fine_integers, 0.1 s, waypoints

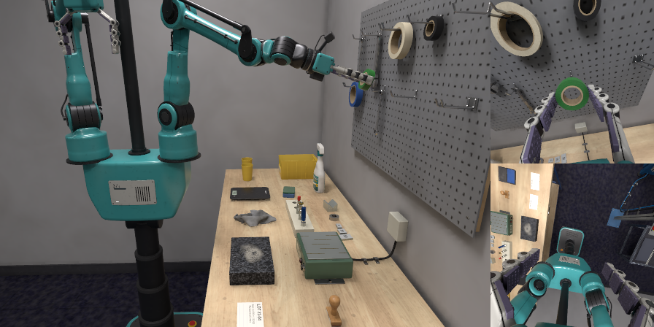R 363 37 739, 0 0 -100, 0 -100 0, 116. L 268 802 657, 0 94 -33, 100 0 0, 60. Camera 1279 439 704, -96 0 -29, 1 100 -2
36298,3660,73880,31402,-2,-30,11600,26775,80230,65726,-14515,-14503,-10342,6049

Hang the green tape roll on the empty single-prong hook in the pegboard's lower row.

36323,3660,73894,31405,-1,-14,11600,26748,82748,67214,-14157,-14112,-10641,5200
